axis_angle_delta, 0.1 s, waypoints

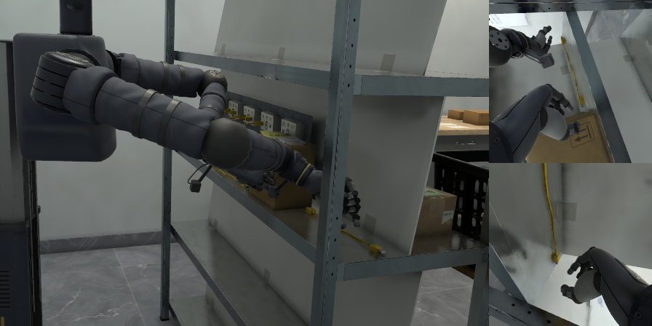R 669 -161 68, 31 -76 -57, 93 38 -1, 13, tips 15 27 125, 15 66 126, 6 43 74, -10 40 66, -22 39 60. L 516 106 70, 55 61 -57, -74 67 0, 13, tips 15 -28 124, 15 -67 126, 6 -44 74, -10 -40 66, -21 -39 60. Base. Camera 296 -1308 453, 11 97 -21, 99 -10 5

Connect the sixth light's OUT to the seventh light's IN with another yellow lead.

right position: 6.7 0.7 -2.4; rotation: 0.08 -0.12 -0.99 5.0; gripper: 1.3; thumb: 0.0 0.0 -0.1; index: -0.1 0.1 -0.1; middle: 0.0 0.1 0.0; ring: 0.0 -0.1 -0.1; little: 0.0 0.0 0.0
left position: 2.1 -0.8 1.0; rotation: -0.01 0.01 1.00 9.4; gripper: 1.2; thumb: 0.0 0.0 0.0; index: 0.0 0.0 0.0; middle: 0.0 0.0 0.0; ring: 0.0 0.0 0.0; little: 0.0 0.0 0.0
base: 0.0 0.0 -0.1
